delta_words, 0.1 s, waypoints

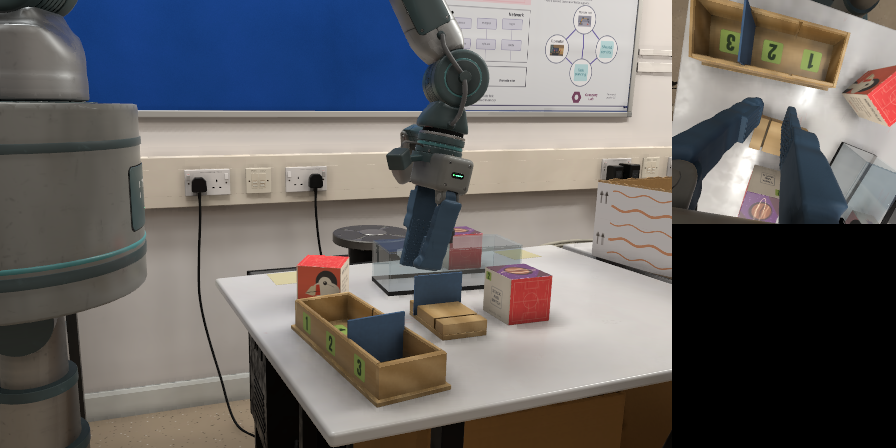R 110 207 789, -20 98 -8, -35 0 94, 27. Camera 318, 0 20 98, 100 0 0

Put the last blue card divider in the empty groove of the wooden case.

R right 20 away 40 tipaway 0
